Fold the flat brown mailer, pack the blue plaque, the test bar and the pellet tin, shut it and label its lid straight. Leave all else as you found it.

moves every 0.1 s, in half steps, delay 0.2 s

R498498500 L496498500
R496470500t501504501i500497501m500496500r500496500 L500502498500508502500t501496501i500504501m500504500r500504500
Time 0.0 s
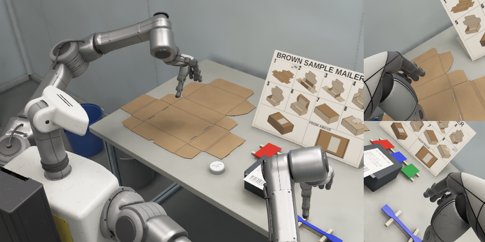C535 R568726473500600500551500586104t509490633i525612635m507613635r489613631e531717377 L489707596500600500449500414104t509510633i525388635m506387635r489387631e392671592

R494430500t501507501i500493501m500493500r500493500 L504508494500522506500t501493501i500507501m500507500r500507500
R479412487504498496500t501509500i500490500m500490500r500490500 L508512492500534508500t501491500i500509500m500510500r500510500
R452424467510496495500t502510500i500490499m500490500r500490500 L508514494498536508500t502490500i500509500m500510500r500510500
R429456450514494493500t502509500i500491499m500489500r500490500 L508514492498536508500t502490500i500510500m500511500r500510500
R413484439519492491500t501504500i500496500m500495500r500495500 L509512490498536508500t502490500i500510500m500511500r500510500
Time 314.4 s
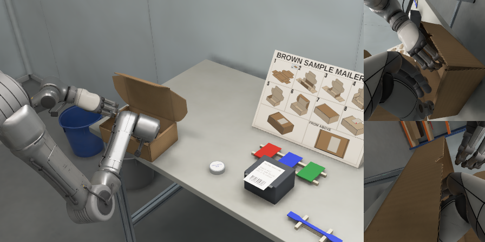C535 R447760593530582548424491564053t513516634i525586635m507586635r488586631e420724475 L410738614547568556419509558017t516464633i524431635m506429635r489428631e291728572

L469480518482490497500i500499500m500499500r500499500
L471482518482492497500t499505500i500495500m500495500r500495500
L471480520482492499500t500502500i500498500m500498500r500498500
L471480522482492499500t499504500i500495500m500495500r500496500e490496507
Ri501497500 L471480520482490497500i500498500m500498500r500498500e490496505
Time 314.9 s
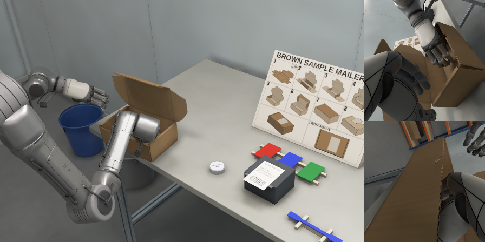C535 R446760593530582548424490564053t513516634i525585636m507586635r488586631e420724475 L402731617545575549415519549037t514476634i525423635m506423635r489422632e286727574

L471480518484490497500t499506500i500495500m500495500r500495500e486496505
L469480518484492499500t500502500i500498500m500498500r500498500e485496509
L469482518482492499500t499504500i500495500m500495500r500495500e485494509
L475484515486492499500t499506500i500493500m500493500r500493500
L488490507492496500500t498510500i500490500m500491500r500490500
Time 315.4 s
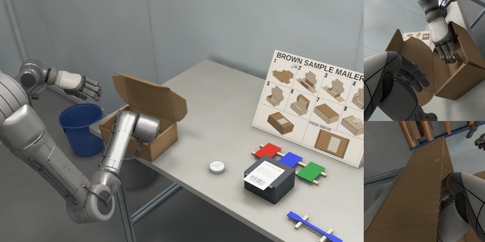C535 R446760593530582548424491564053t513516634i525585636m507586635r488586631e420724475 L394726622543581540412527539049t513482634i525417635m506417635r489416632e282726576

Ri502498500 Lt498511500i500490500m500490500r500490500
Lt498511500i500490500m500490500r500490500
Lt499509500i500492500m500491500r500492500
Lt499505500m500495500
hold
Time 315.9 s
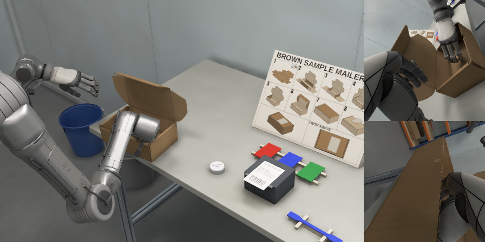C535 R447760593530582548424491564053t513516634i525585635m507586635r488586631e420724475 L390724624542583536411530534078t511496634i525402635m507402636r489401632e280725577

L502502500496498500500
L504506502486492497500e502500504
L508510506472486496500e501498512
L511512513456478496500e501494518
L513512519442472493500e503492522
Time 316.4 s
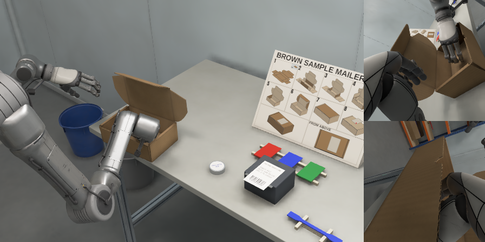C535 R447760593530582548424491564053t513516634i525585635m507586635r488586631e420724475 L391725624542585533411532531085t510500634i525399635m507398635r489398632e280725577

L517514523430466492500e503492524
L519512527422460490500e504492528
L518508533416458489500e504490528
L518502541414456489500e504490530
L518498545414456489500e504488530
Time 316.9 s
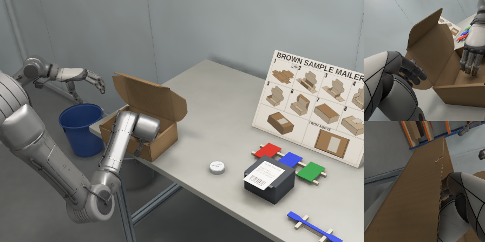C535 R447760593530582548424491564053t513516634i525585635m507586635r488586631e420724475 L394729627543590496410542486085t510500634i525399635m507398635r489398632e281723584

L515494547419458488500e505490526
Ri501498500 L511492549427460488500e505490522
L508492544438466491500e503492518
L506492536450474491500e503494516
L505494524466482494500e503496510
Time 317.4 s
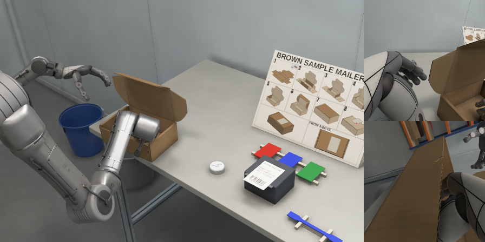C535 R446760593530582548424491564053t513516634i525585635m507586635r488586631e420724475 L399727639563562453432514428085t510500634i525399635m507398635r489398632e283720592

Ri502499500 L503496514482490497500e504498504
Le502500500
hold
hold
hold
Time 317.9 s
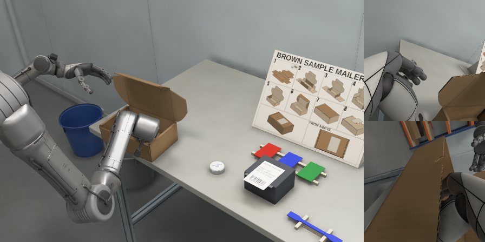C535 R447760593531582548424491564053t513516634i525586635m507586635r488586631e420724475 L400726643570549448441500419085t510500634i525399635m507398635r489398632e283719594

hold
hold
Rt500499500 L502498496
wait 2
Ri502498501
hold
L510500493
L531500476
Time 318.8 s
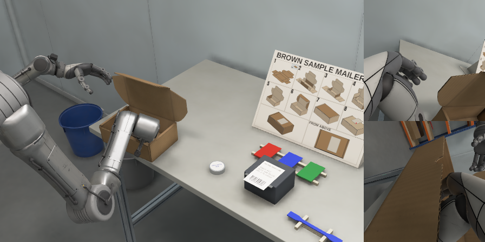C535 R446760593530582548424491564053t513516634i525585635m507586635r488586631e420724475 L400725643570550449441500419085t510500634i525399635m507398635r489398632e283719593

Ri502499500 L552500459500498500500
L561498449
Ri502500500 L547500450
L511500453
L478504455
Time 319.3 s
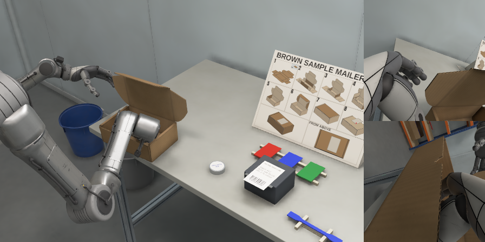C535 R446760593530582548424490564053t513516634i525585635m507586635r488586631e420724475 L409726636570550449441500419085t510500634i525399635m507398635r489398632e290722589

L466508454
L469514452
L475520451
L485520449
Rt500500501i501499501 L497518448m500504500
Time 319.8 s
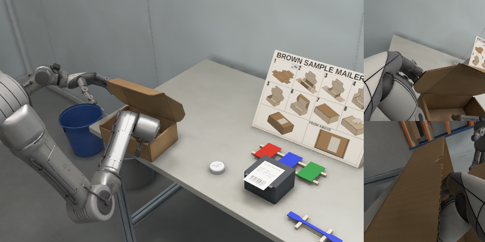C535 R447760593530582548424490564053t513516634i525586635m507586635r488586631e420724475 L406727624571550450442500419087t510500634i525398635m507396635r489398632e286726579

L515506453
L534490466m500506500
Rt500501500 L547478479i500506502
Ri502501500 L552474495i501506501m500501500
L552476501m500498500
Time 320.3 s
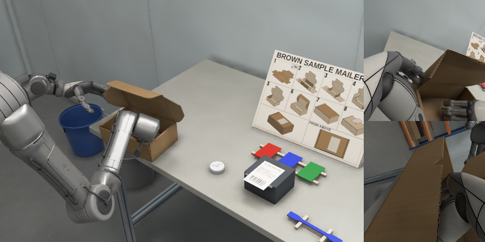C535 R446760593530582548424491564053t513515635i525584636m507586635r488586631e420724475 L406729614571549450442500418087t510500634i524395635m507399635r489398632e286728569

L552482507e538492538
L551488511e532488546
Rt500500499 L549494515i502500500e534490540
L549498515
L549502519i501498500
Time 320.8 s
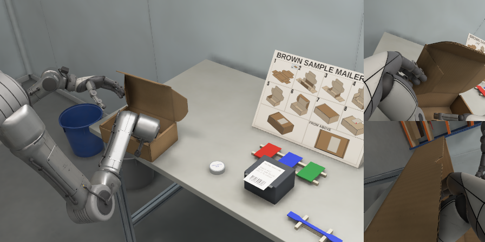C535 R447760593530582548424491564053t513516634i525586636m507586635r488586631e420724475 L418725614571550449442500419084t510500634i524401636m507398635r489398632e296727576

L547506521i500497500
L543514524i500497500e530486534
Rt500500501i502500500 L535514522i499498500e522486533
L519510515m500498500r500498500
Lm500498500r500496499
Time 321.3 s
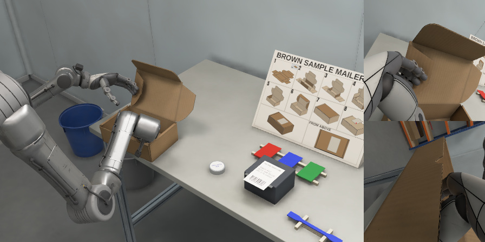C535 R447760593530582548424490564053t513516633i525586635m507586635r488586631e420724475 L430726619571549449442500419084t510500634i526399636m506400635r489399632e306725582

Lm500499500r499494499
L492496494
L471488476r499493499
L448484467m500501500r499493499
L432490466
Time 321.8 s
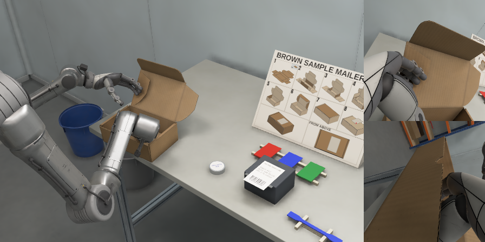C535 R447760593531582548424491564053t513517634i525586635m507586635r488586631e420724475 L432727621571550449442500419086t510500634i525398636m507398635r489401631e307724584

L427500474r500501501
Rt500498500 L427512482r501503501
Ri502499501 L428518490
L430516500r500502500
Ri502499501 L431510510
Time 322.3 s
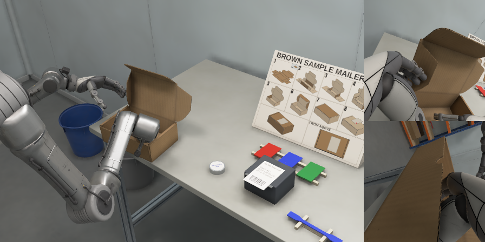C535 R447760593531582548424491564053t513517634i525586635m507586635r488586631e420724475 L414726614571550450442500419085t510500634i525398636m507398635r489396631e288727576

L431506520
Rt500499501i503499500 L441504521
L467502512
hold
Ri503500500
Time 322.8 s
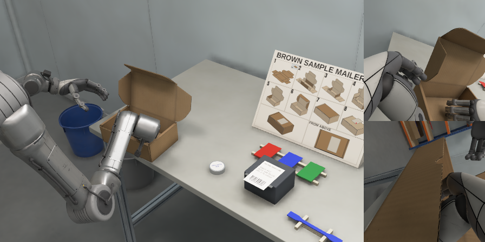C535 R447760593530582548424490564053t513516634i524585636m507586635r488586631e420724475 L399728617571550450442500419085t510500634i525398636m507398635r488398631e274724577

Rt500499500
R498502492
R491460481
R486418471e505500482
R480390467i499500500
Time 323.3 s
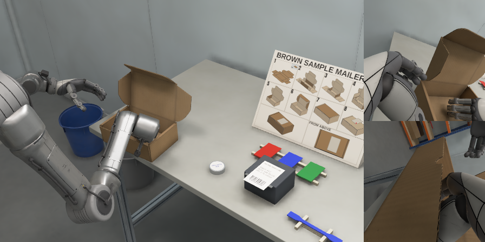C535 R447760593531582548424491565053t513516634i525586636m507586635r488586631e420724475 L397729617570550449442500419085t510500634i525398636m507398635r488398631e273723578

R490396459500502504500t500498500i498503500m500502500r500503500
R523414449497506512500t500497500i498504500m500503500r500504500
R557436441497510520500t500498500i499502500r500502500e542482472
R584452436497514524500t499496500i499504500m500504500r500504500e546478470
R592462433495516524500t500498500i500502500m500502500r500502500e548474469
